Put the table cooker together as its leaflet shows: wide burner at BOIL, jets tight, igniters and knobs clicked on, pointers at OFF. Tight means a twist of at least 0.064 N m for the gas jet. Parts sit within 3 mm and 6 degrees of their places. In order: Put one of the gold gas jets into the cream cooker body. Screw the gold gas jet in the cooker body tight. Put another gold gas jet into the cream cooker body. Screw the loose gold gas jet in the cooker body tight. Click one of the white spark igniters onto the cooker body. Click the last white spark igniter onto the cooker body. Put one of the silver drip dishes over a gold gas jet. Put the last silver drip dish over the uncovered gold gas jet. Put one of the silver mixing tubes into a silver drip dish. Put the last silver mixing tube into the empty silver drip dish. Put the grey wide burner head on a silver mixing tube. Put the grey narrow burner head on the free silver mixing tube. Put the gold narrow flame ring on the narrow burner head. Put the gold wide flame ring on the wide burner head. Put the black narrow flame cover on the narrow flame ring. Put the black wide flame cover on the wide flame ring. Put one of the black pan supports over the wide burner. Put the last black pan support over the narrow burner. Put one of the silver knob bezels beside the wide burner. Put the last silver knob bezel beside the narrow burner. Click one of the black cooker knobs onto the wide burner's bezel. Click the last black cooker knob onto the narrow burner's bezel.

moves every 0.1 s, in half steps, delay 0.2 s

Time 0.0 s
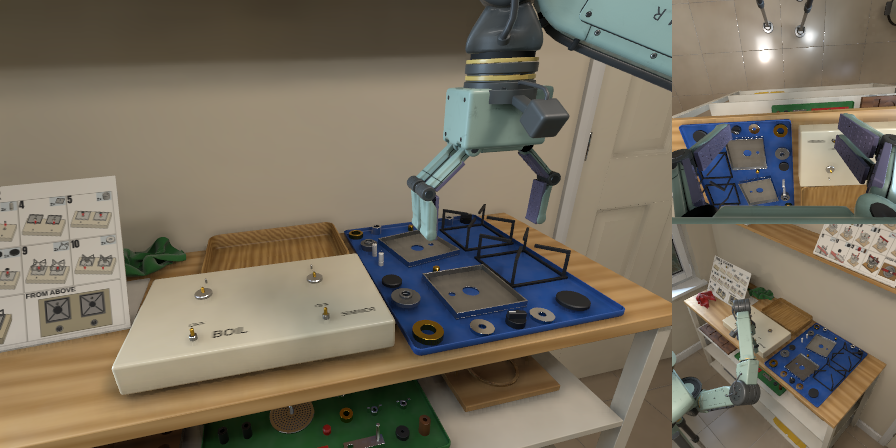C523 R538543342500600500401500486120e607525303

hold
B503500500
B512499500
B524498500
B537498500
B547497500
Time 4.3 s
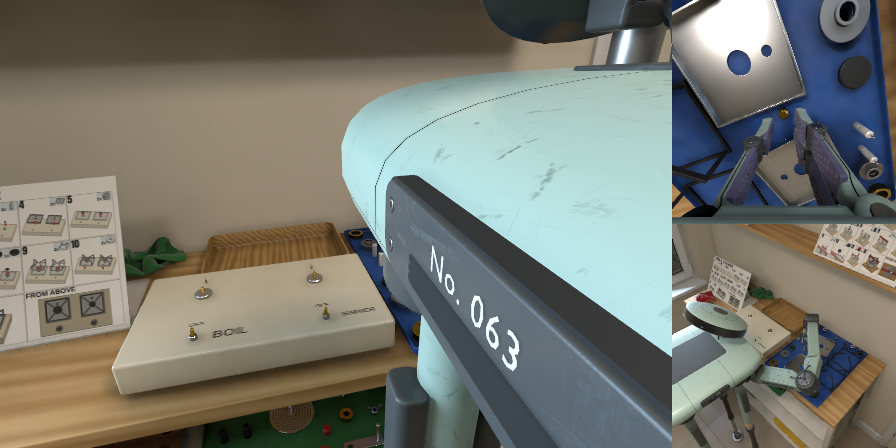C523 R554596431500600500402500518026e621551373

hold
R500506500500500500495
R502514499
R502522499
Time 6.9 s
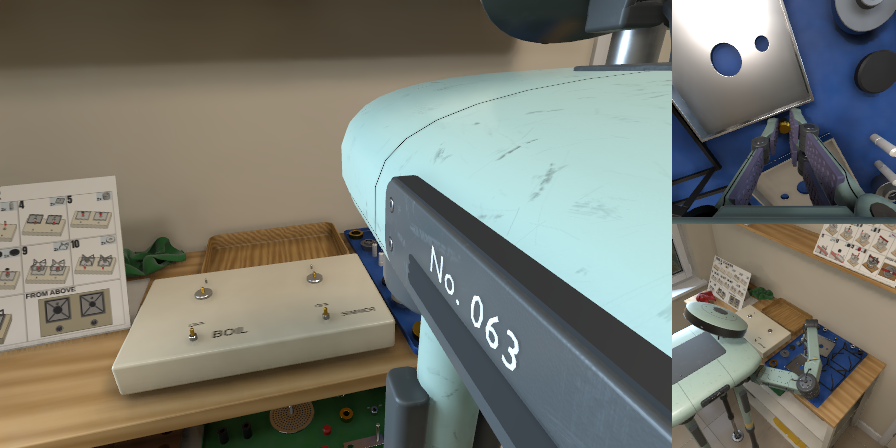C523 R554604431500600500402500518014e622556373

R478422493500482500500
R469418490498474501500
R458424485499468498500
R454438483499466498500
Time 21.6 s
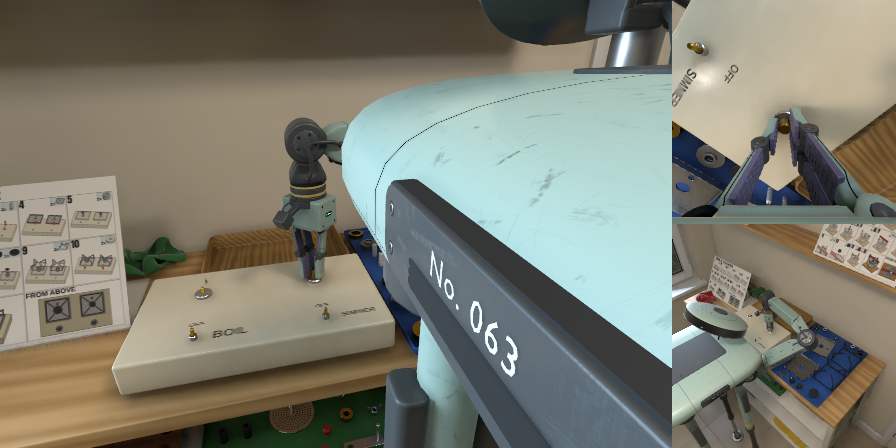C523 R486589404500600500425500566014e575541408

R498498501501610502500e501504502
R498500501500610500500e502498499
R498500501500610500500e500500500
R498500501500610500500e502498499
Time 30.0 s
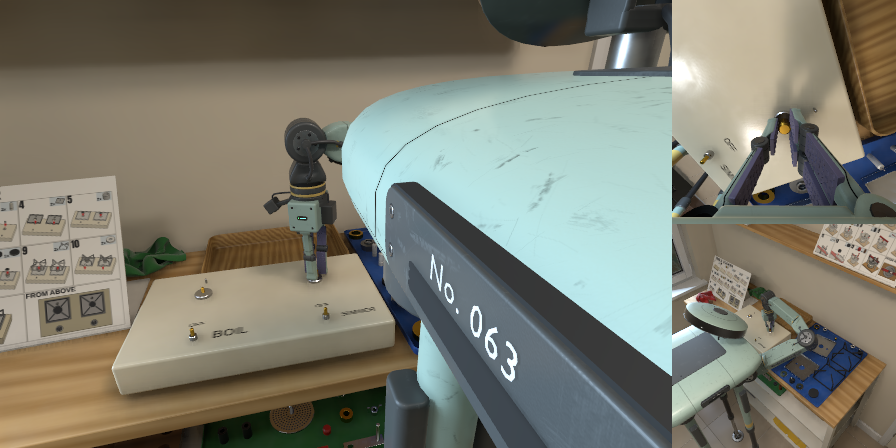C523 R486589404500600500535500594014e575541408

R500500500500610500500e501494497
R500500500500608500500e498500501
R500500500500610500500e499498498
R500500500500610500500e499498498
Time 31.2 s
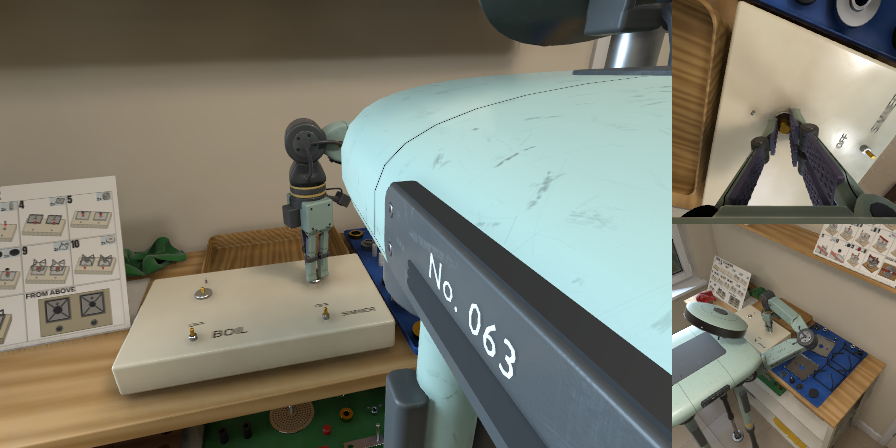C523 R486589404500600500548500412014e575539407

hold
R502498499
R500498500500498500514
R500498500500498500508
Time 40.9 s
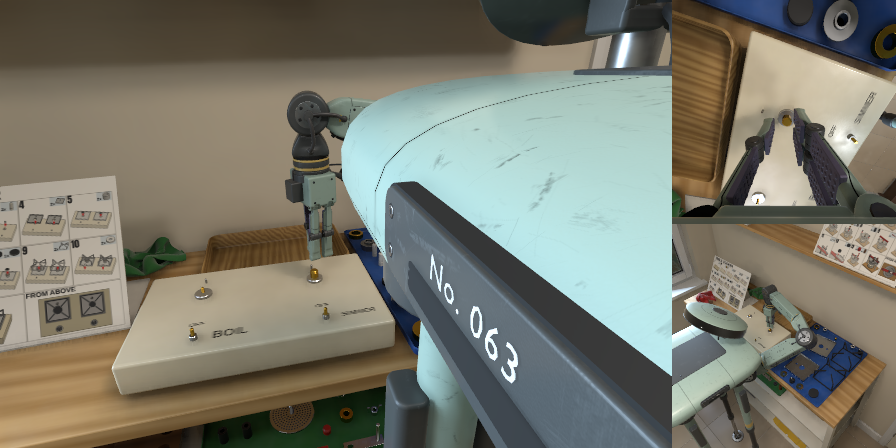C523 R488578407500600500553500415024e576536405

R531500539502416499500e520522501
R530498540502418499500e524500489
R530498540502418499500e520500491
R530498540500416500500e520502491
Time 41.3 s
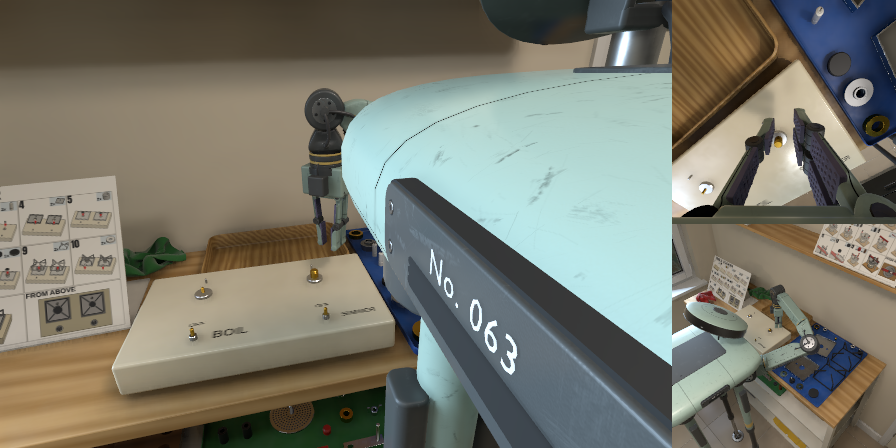C523 R495578416500600500592500461024e580545408

R530498540500416500500e519502492
R533498541500416500500e520494486
R531498539502418499500e518502490
R531500539502416499500e517498489
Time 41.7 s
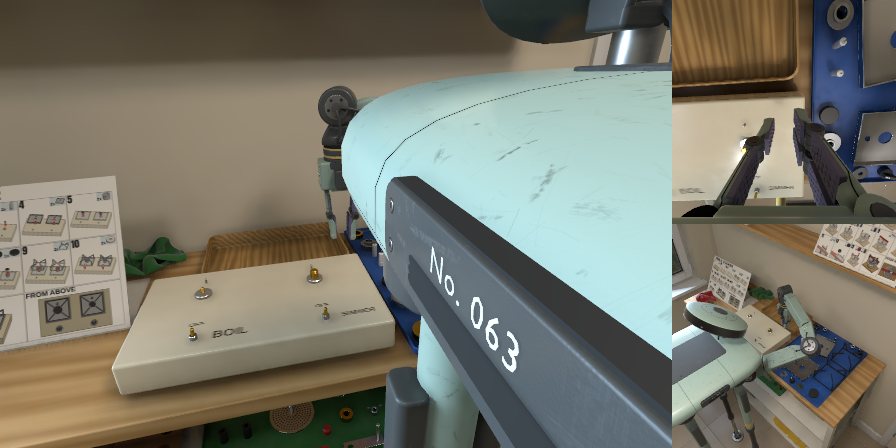C523 R501577424500600500598500520024e584545406

R531500542500416500500e517494489
R532498544500416500500e515492487
R537500547502416499500e513500491
R540504552502416499500e513502491
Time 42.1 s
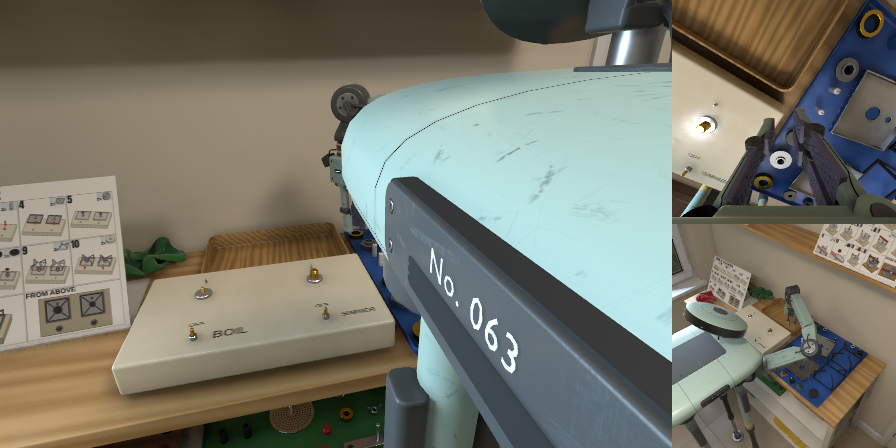C523 R508577433500600499568500573024e588545404

R544506557502416499500e512510497
R548508559503416498500e513500494
R549508561503416498500e511504495
R548506559503418498500e508500494
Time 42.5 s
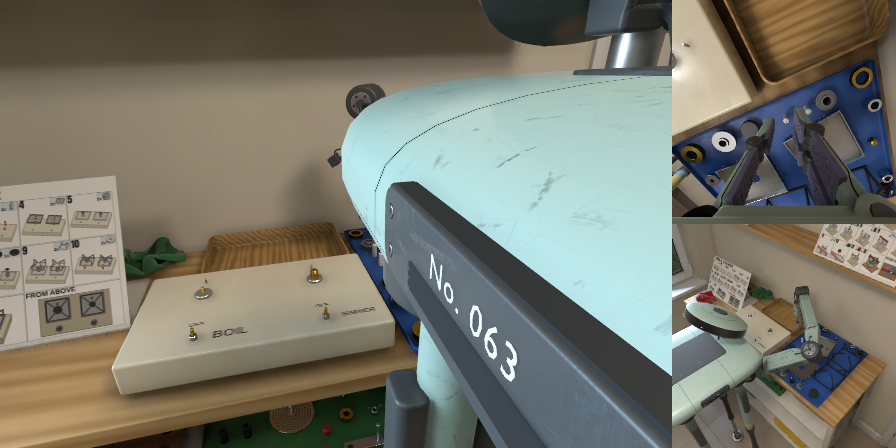C523 R517578444501600500514500599024e591545402

R549508561502418496500e507500495
R549508561503416498500e506508501
R548508559503416498500
R549510561503416498500e499508503
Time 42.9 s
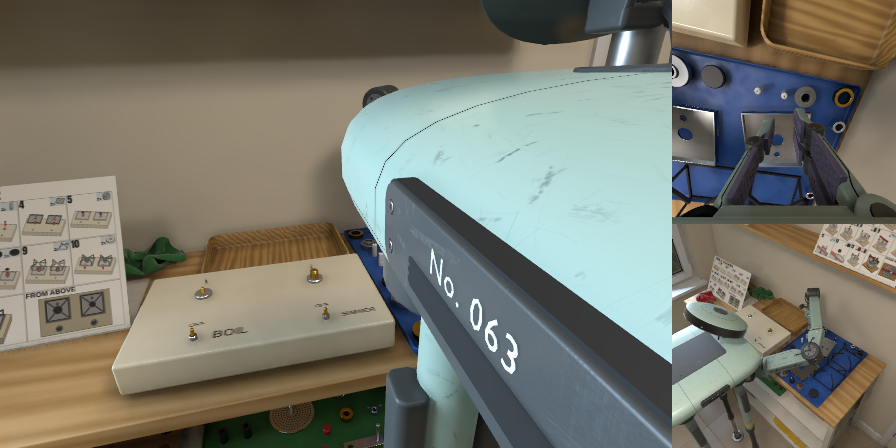C523 R527579457501600502455498590024e593546401

R546508561502418496500e497496499
R549506561502416496500e495502503
R546506561503416498500
R547510562503416498500
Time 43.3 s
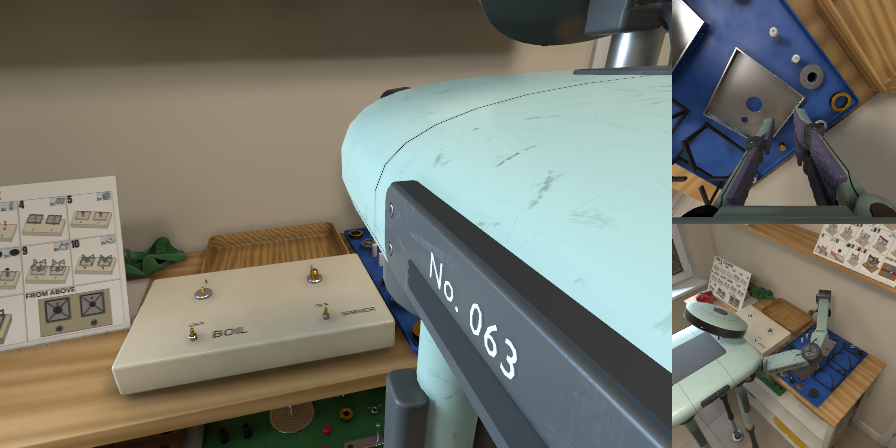C523 R537581470501600504412499548024e593548402

R545518559503422498500
R542532558503434498500
R533550552503460498500
R518558541502486499500
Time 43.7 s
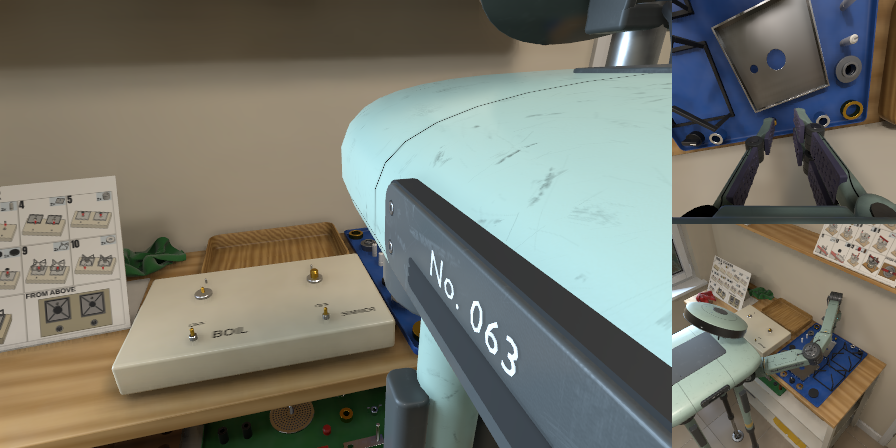C523 R548584483499600505400499492024e590551404

R511552527
R505534518
R503516508
R499504503
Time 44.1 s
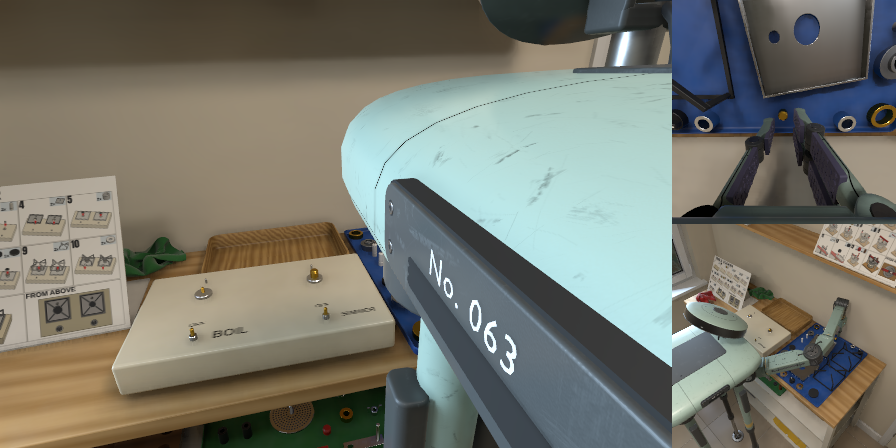C523 R552595491499600505402500481024e588557408

hold
hold
R500508500500500500503
R500518500500500500503
R500524500500500500497
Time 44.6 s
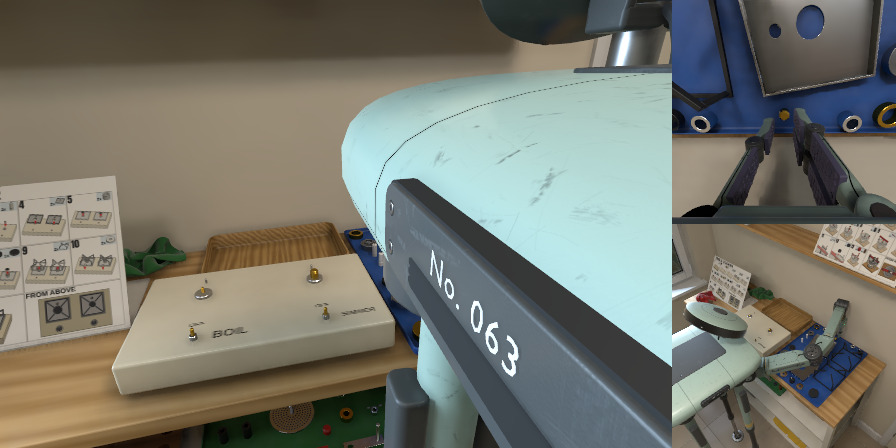C523 R552596491499600506402500481024e588558408

R498526501
R499526503
R499526503
R498524501
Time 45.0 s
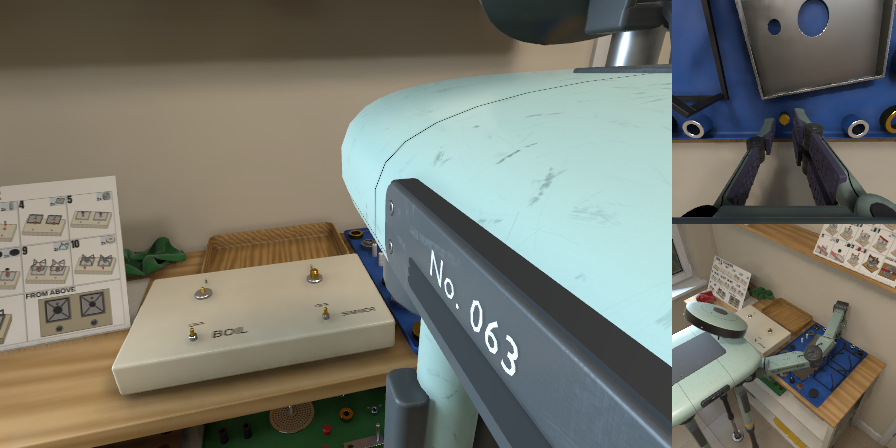C523 R552601491499600506402500481022e589560408

R500520500
R500514500
hold
R500502500500500500489
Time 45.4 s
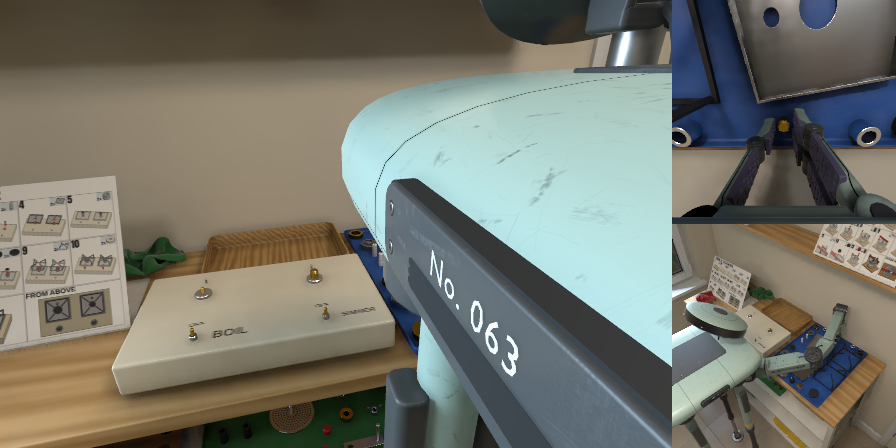C523 R552606492499600506402500481022e590563408

hold
hold
hold
hold
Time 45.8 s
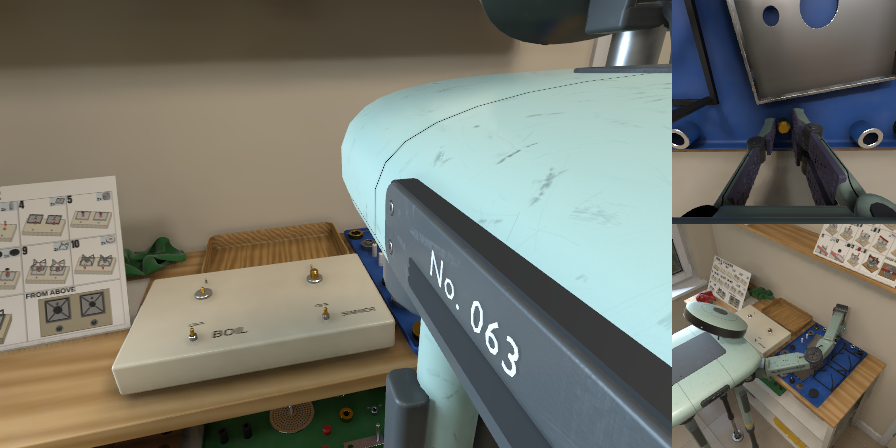C523 R551606492499600506402500481018e590563408

hold
R501502502500500500496
hold
hold
hold
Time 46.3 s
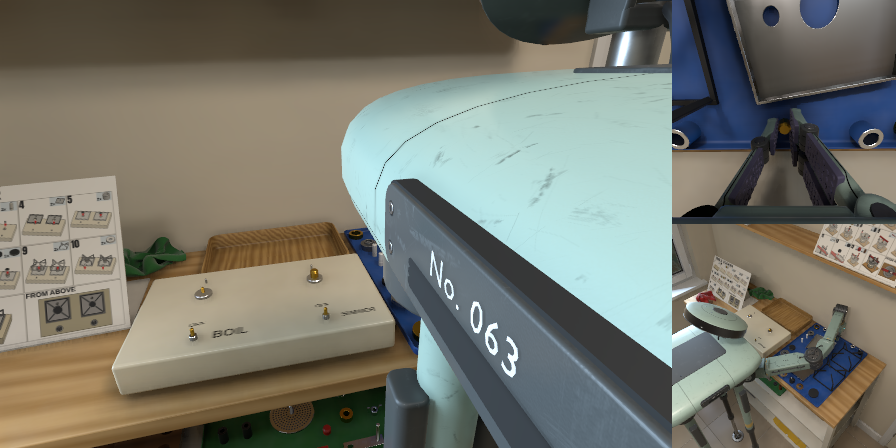C523 R552606492499600506402500481014e590563408

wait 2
R500488500
R499472498
R494448492500498500500
R489434483
R470430467499496498500
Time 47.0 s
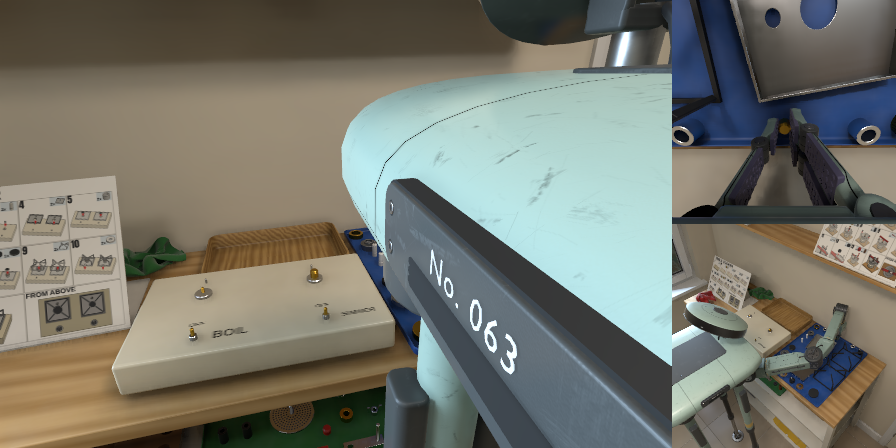C523 R552603492499600506402500481014e589561408

R452432448496492498500
R440436437494490499500
R439438435493490500500
R438442433493490500500
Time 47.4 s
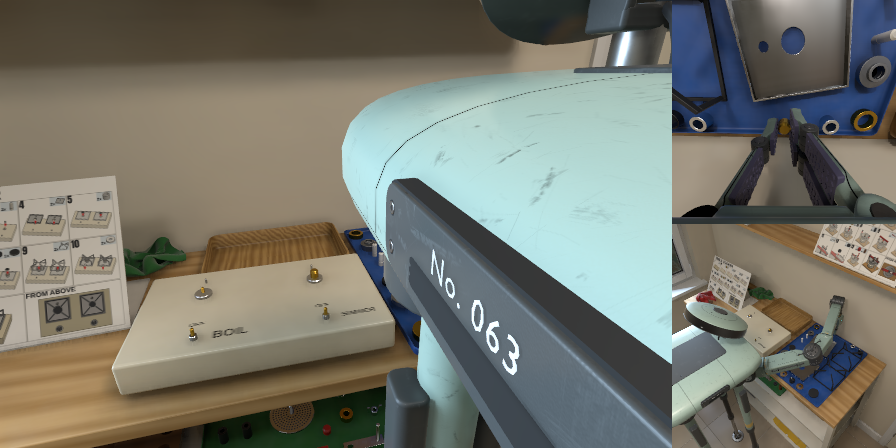C523 R546590485499600505403501478014e589554406

R438446433494488499500
R431460434494482499500
R423480436497478499500
R415496435497472499500
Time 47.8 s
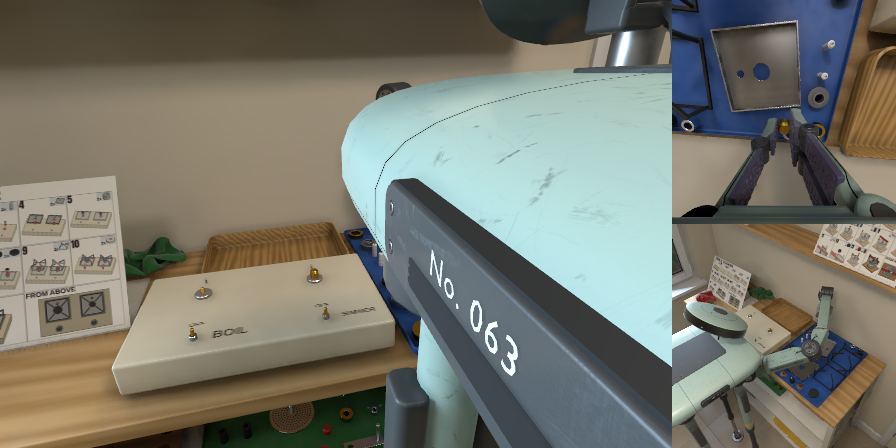C523 R533577471500600502405500470014e587548405

R417502435497472499500
R415502435498470501500
R416504434498470501500
R416504434498470501500
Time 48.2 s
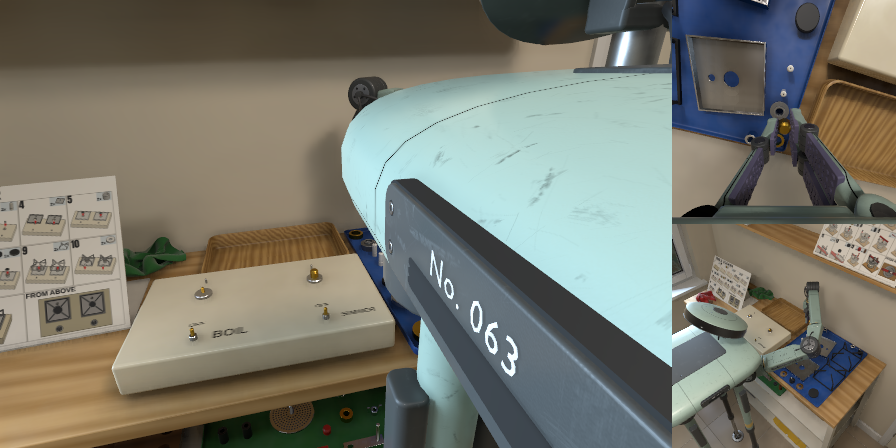C523 R516575457501600500412501453014e583546407

R417502435498470501500
R417500435498470501500
R413500433500470500500
R415500432500470500500
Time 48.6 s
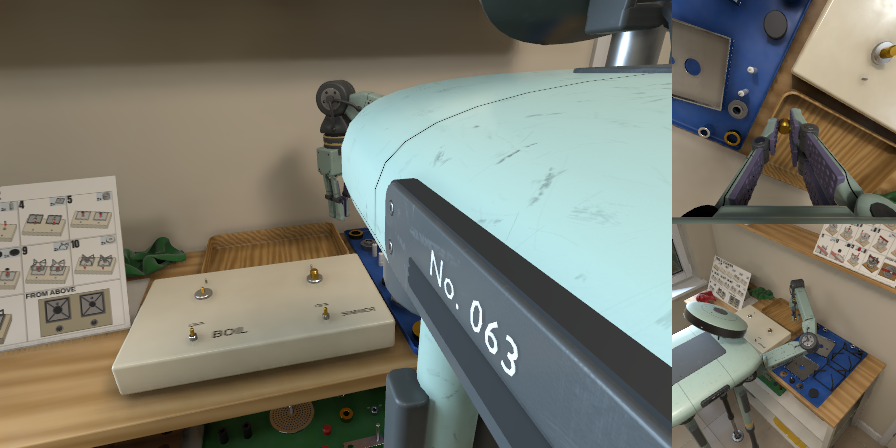C523 R498575444500600500424500435014e576546410

R416502434498470501500
R415502432499470503500
R413502433501472502500
R416500434500472500500
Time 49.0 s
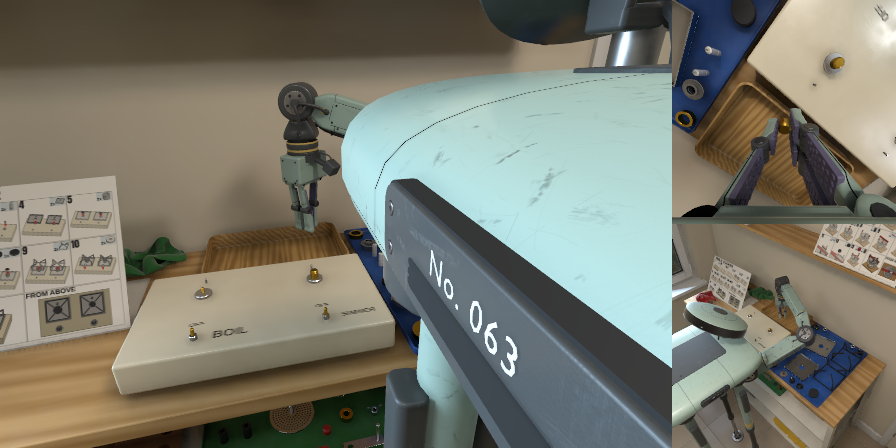C523 R480575429501600500440500420014e563545413

R417502435498470501500
R418502437498470501500
R416502434500470500500
R416502434500470500500
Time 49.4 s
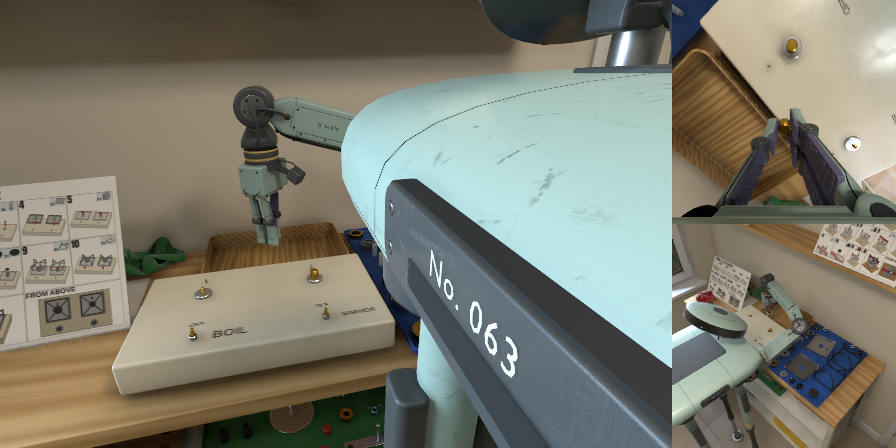C523 R462576415501600500459500409014e548544415

R417504435499470503500
R427510446499474503500
R435516455501478502500
R453520469500484500500
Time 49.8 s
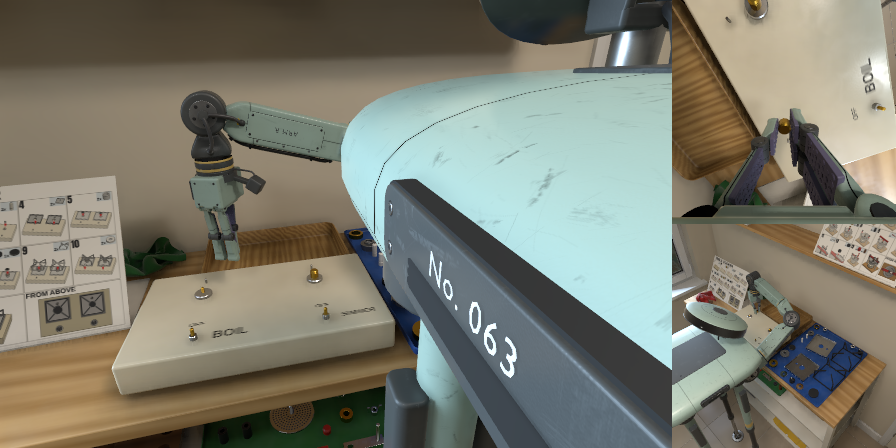C523 R445576402501600500480500402014e530543413

R469516483500490500500
R486510493
hold
R500500500499500503500
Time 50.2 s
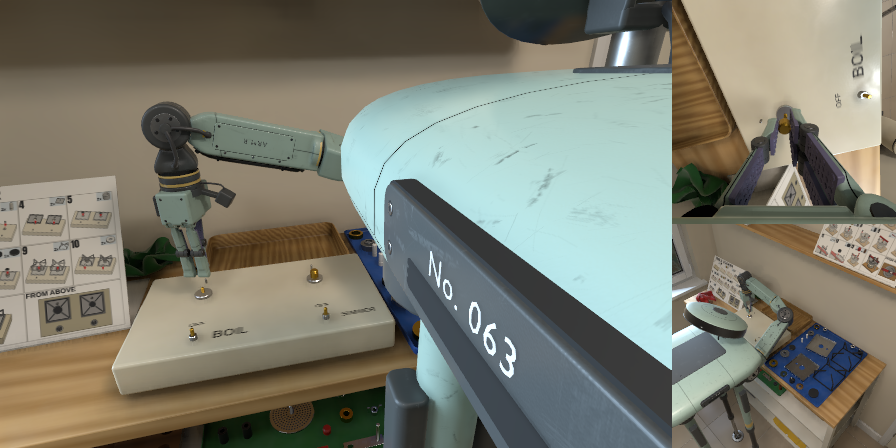C523 R434580394501600500492500400014e518545411

hold
hold
R503508501
R503516501
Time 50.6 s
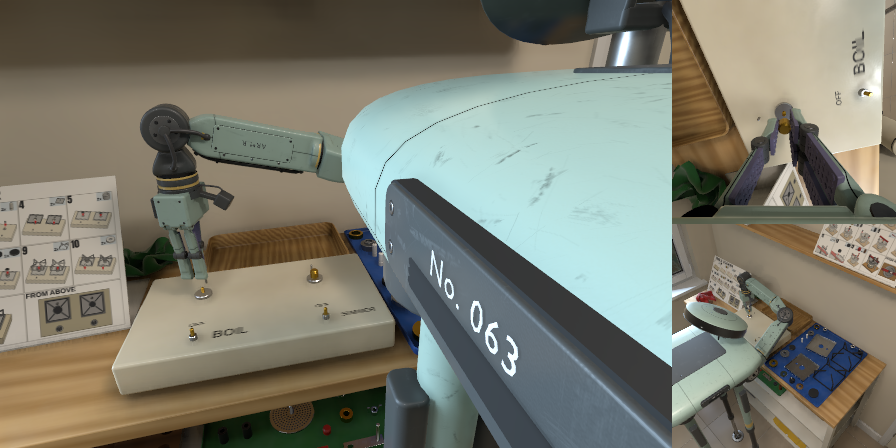C523 R433580394500600500493500400014e518545411

R503518501
R503518501
R503516501
R502514499
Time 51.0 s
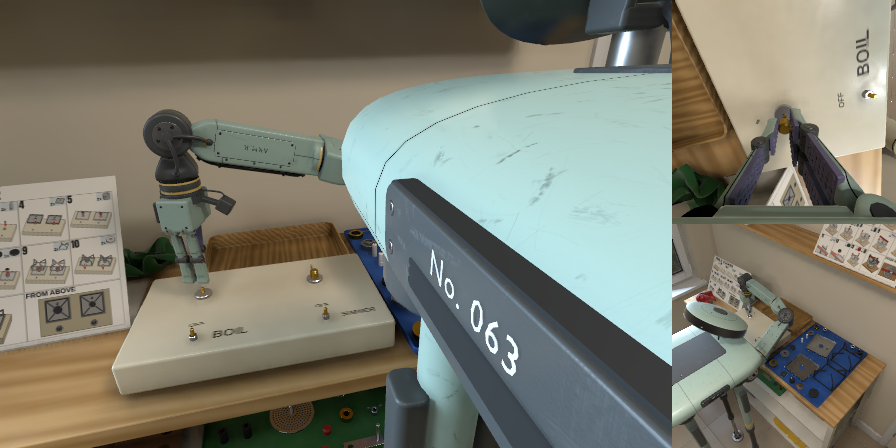C523 R434583394500600500493500400014e519547412

R500512500
R500510500
R500510500
R500508500
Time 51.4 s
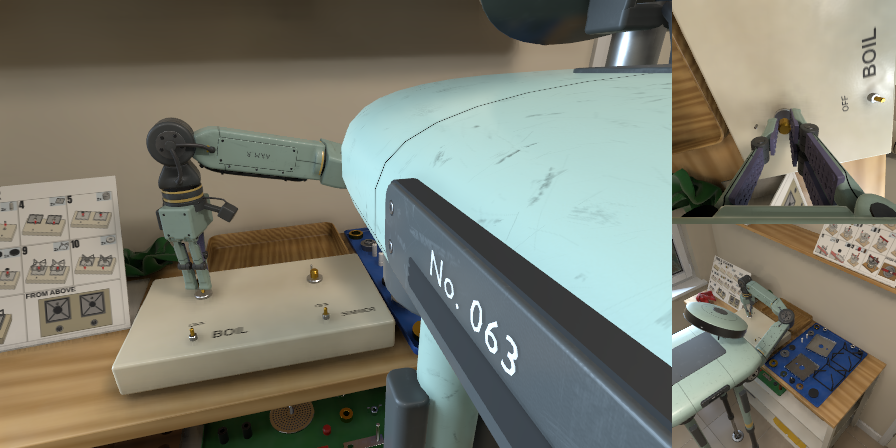C523 R434586394500600500493500400014e520548413

R500508500
R500506500
R500506500e501494497
R500506500e502494499
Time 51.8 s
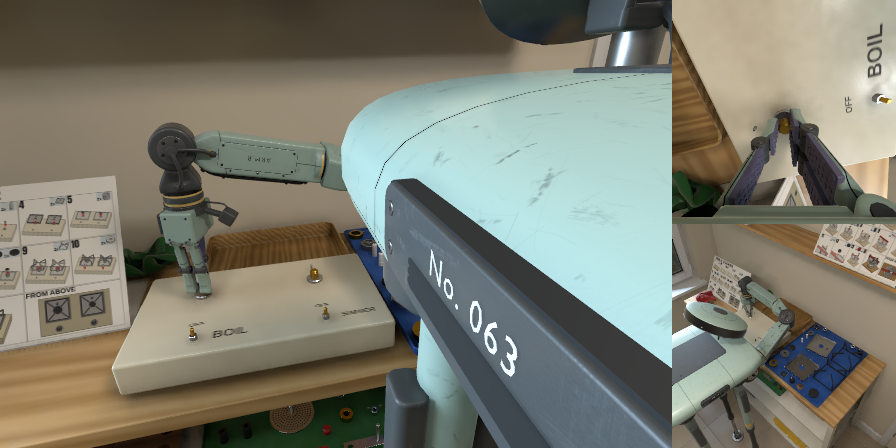C523 R434588394499600500493500400014e520549413

hold
hold
hold
R500502500499544498500
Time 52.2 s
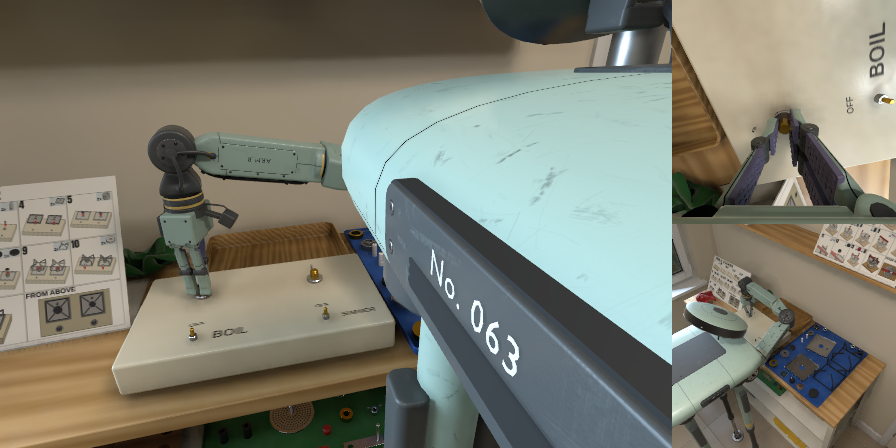C523 R434589394500600500493500400014e520548413

R500502500499588498500
R500502500500610500500
R500502500500610500500
R500502500500608500500
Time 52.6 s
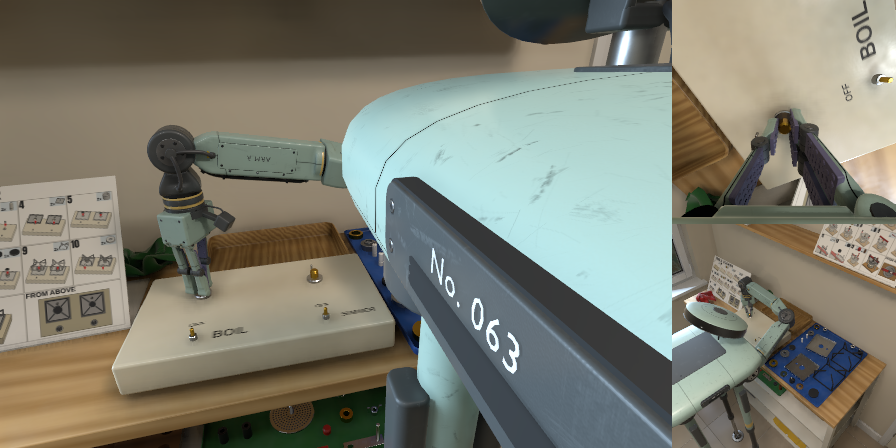C523 R434589394500600500464500407014e521546412

R500502500500608500500e504486495
R500502500500608500500e501496497
R500502500500608500500e502490496
R498502501500610500500e500500500
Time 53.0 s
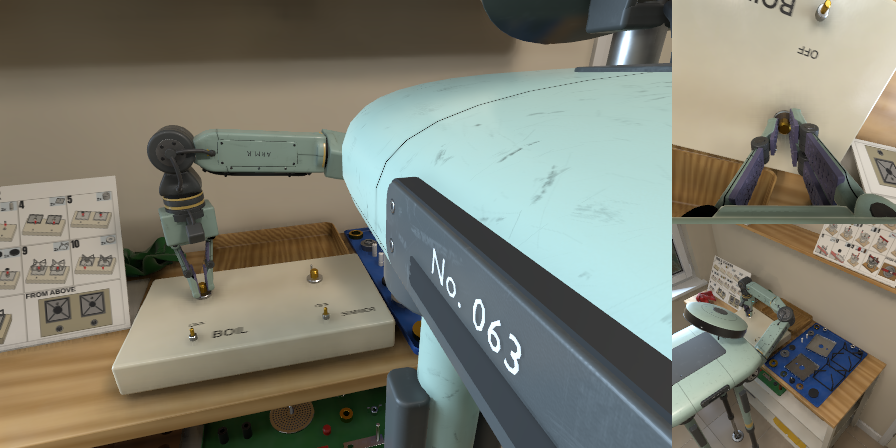C523 R434589394500600500407500462014e522541411

R498502501500610500500
R498502501500610500500e498506501
R498504501500608500500e498508504
R498502501500608500500e501502502
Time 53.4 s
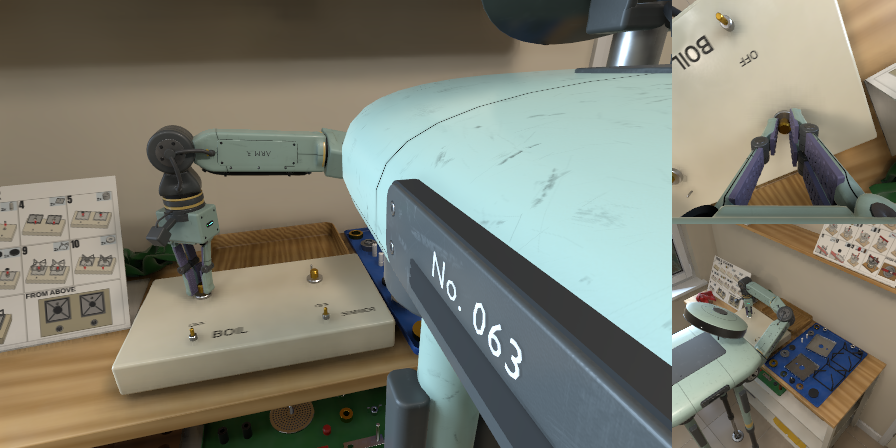C523 R434589394500600500408500539014e522540410

R498502501501610502500e499504503
R498502501501608502500e502500499
R498502501500608500500e498506501
R499502503500610500500e498502501
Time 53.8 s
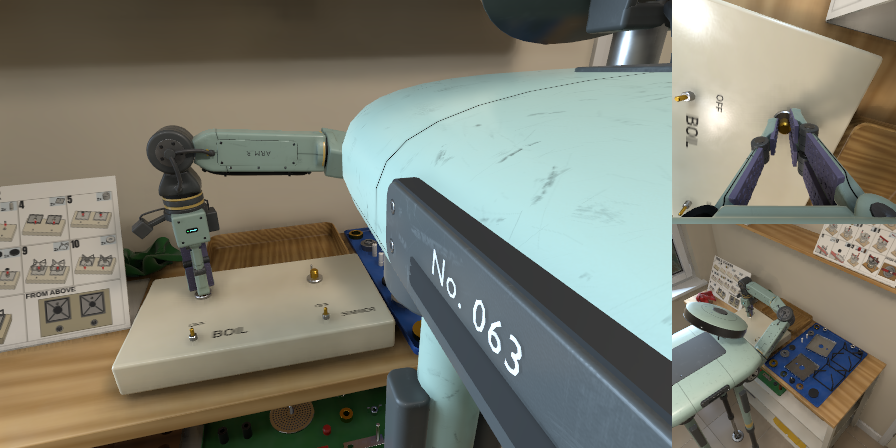C523 R434589394500600500464500593014e522541411

R499504503500610500500e502494499
R499504503500610500500e500500500
R499504503502608499500e499498498
R499504503502610499500e497506502
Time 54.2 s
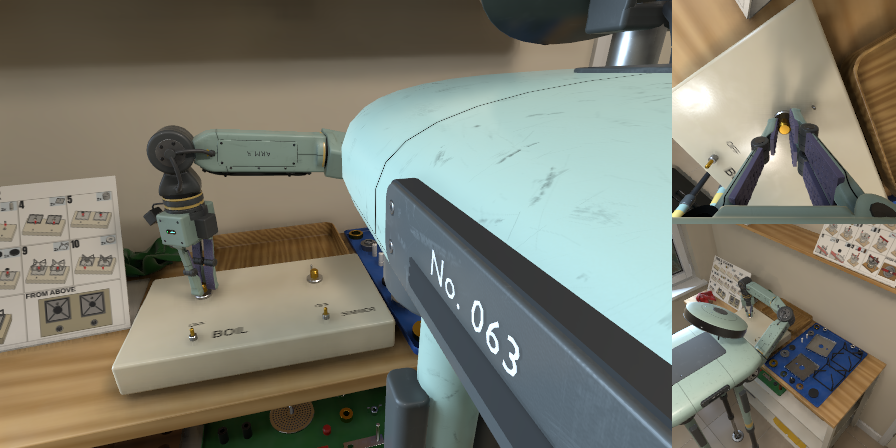C523 R434589394500600500542500591014e522541411

R499504503500610500500e501502502
R499504503500608500500e501504502
R501504502502608499500e500504500
R501504502502608499500e500500500
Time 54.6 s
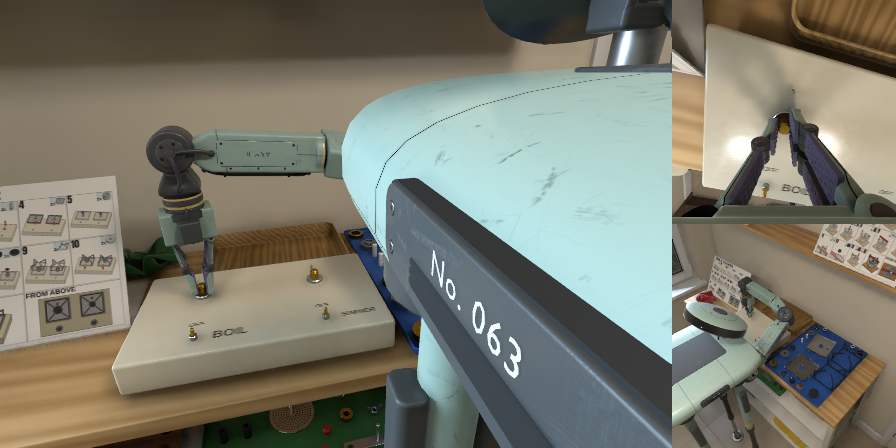C523 R434589394500600500594500533014e522541411

R501504502500610500500e499504503
R501504502500610500500e500498500
R501504502500602500500
R501504502499566498500
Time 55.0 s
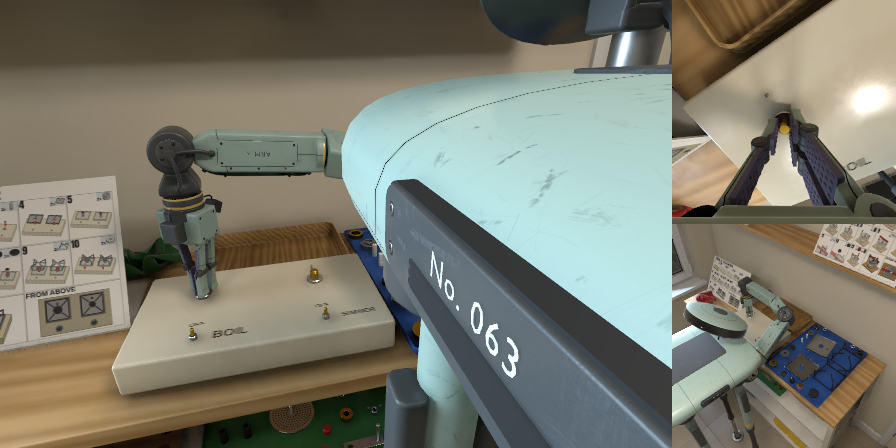C523 R434589394500600500590500457014e522541411

R501504502499526498500
hold
hold
R500502500
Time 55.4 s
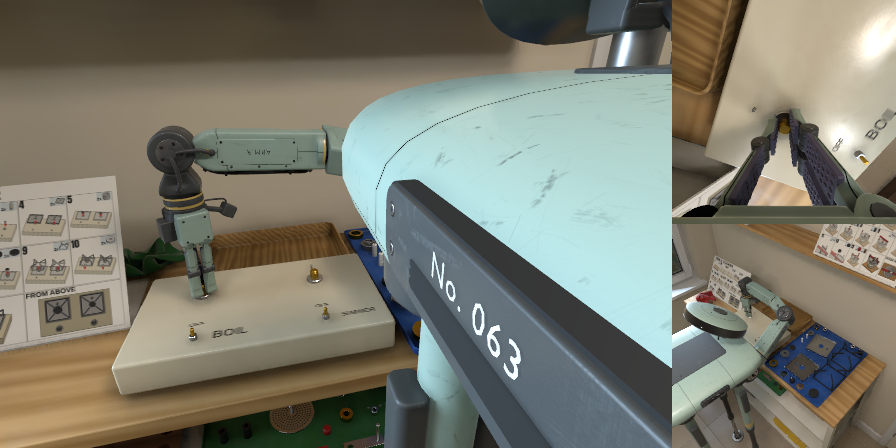C523 R434589394500600500559500419014e523539410

R500500500502498499514
R500500500502498499508
R501500502500500500500
hold
R500498500500492500500
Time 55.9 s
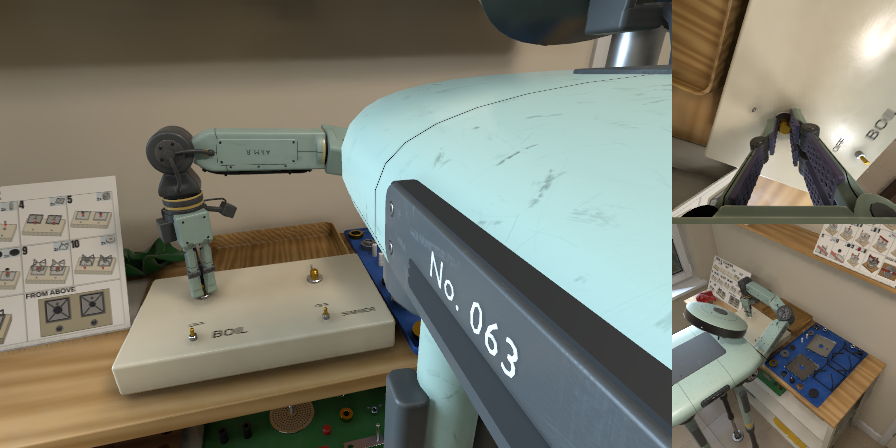C523 R434589394500600500559500419018e522539410

R499500498500454500500
R500500500500416500500
R500500500500394500500
R500500500500392500500
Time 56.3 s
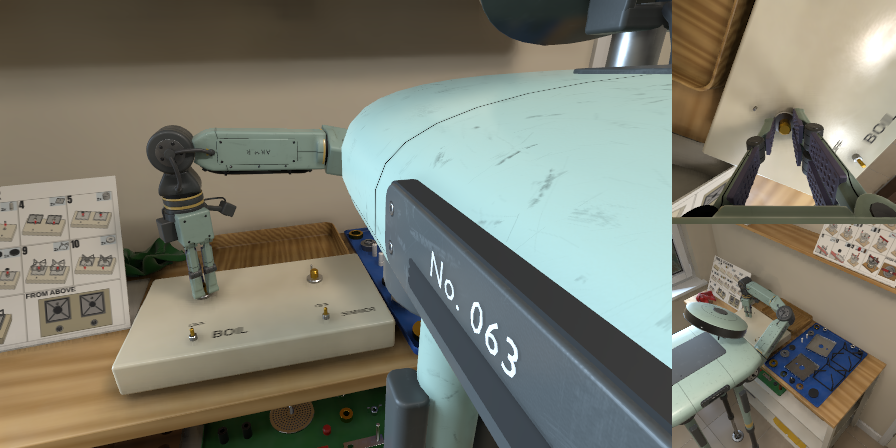C523 R434589394500600500568500427022e522540410

R500500500500392500500
R502500499500392500500e491532511
R500500500500390500500e490534510
R500502500500392500500
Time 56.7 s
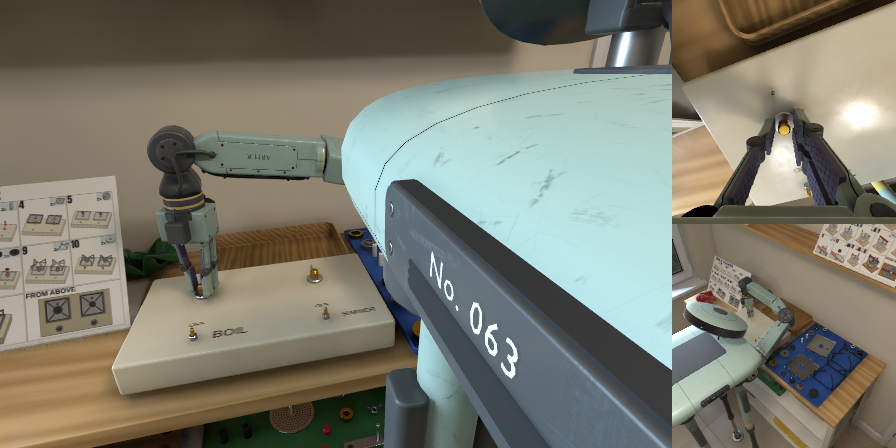C523 R434589394500600500600500496022e521545412

R500502500500390500500e499500498
R500500500500390500500e502494499
R500498500500392500500
R500500500500390500500e498504501
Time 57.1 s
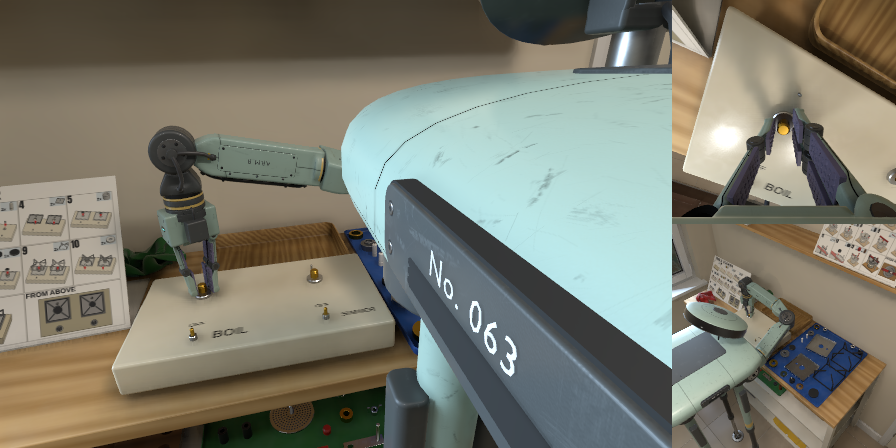C523 R434589394500600500572500569022e520550413

R500502500500392500500e502496499
R500498500501392502500e500504500
R500500500500390500500e500500500
R500502500500392500500e502494499
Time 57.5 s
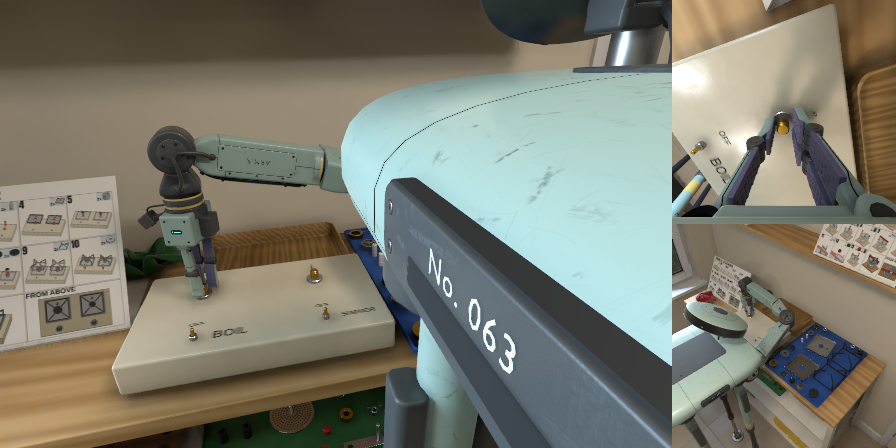C523 R434589394500600500502500600022e520550413

R499500498500390500500
R500500500500390500500e500500500
R498500501500390500500e502494499
R500500500500388500500e500502500
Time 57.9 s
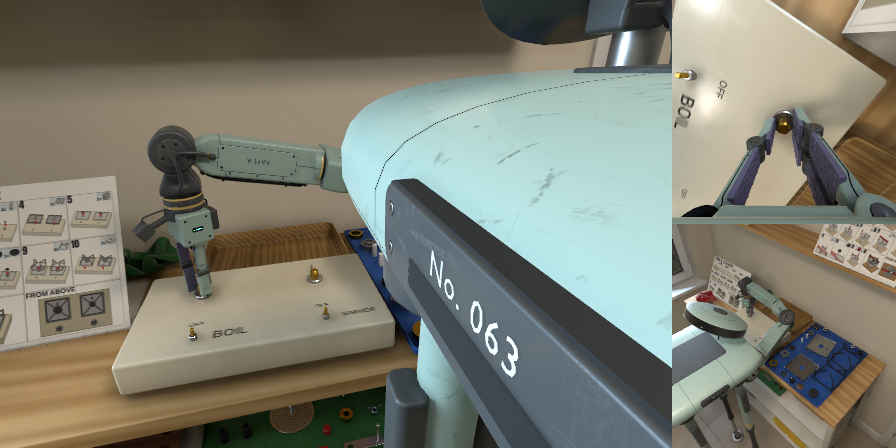C523 R434589394500600500429500571022e519550414

R500500500500390500500e500502500
R500500500500392500500e502496499
R500500500500392500500e498502501
R500500500500390500500e500500500
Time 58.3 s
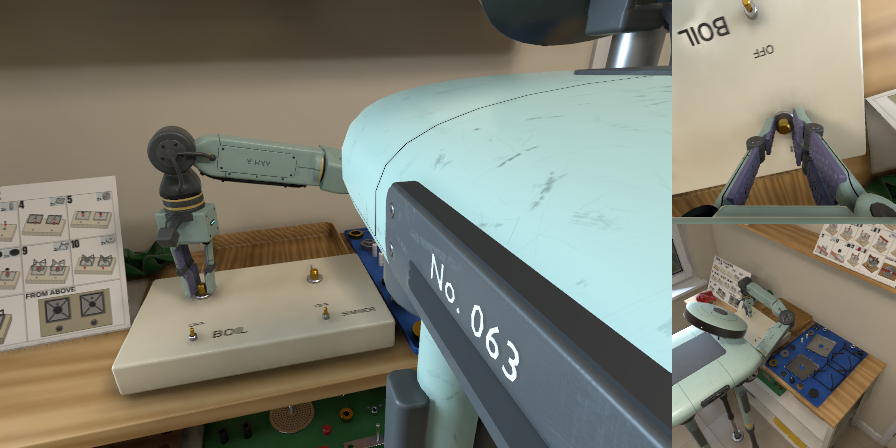C523 R434589394500600500400500498022e519550413

R500500500500392500500e502496499
R500500500500390500500e498504501
R500500500500392500500
R500502500500400500500
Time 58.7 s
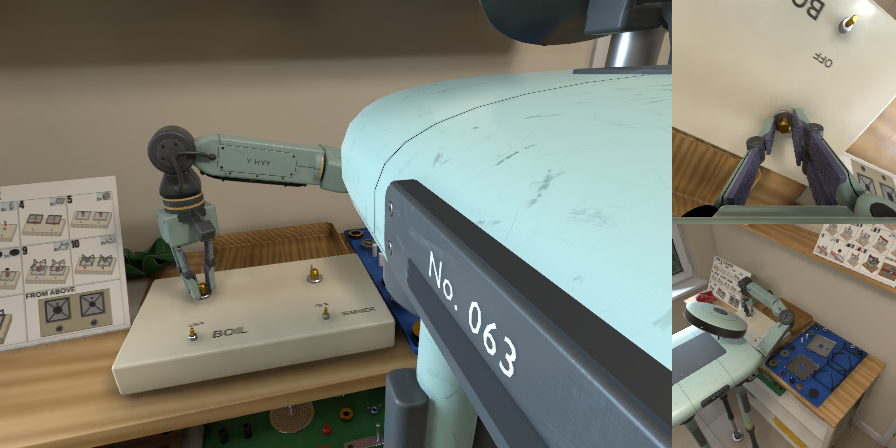C523 R434589394500600500431500427022e520550413

R500500500500436500500
R500500500500476500500
hold
R500500500500500500489
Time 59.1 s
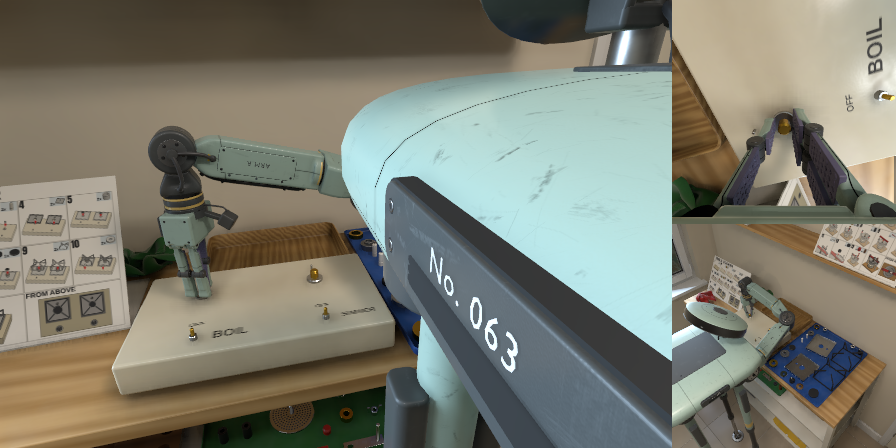C523 R434589394500600500491500400022e519553414

hold
hold
R500500500
hold
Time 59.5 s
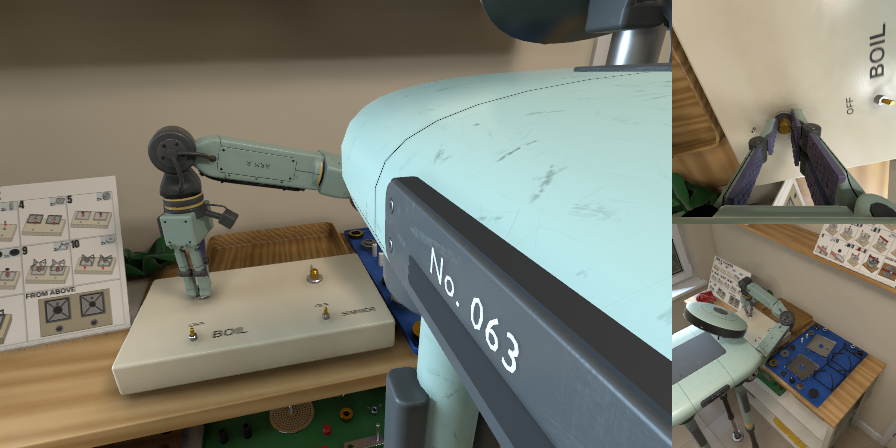C523 R434589394500600500493500400015e518553414

R500500500500500500496
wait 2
R500500500500546500500
R500500500500590500500
R500500500500608500500
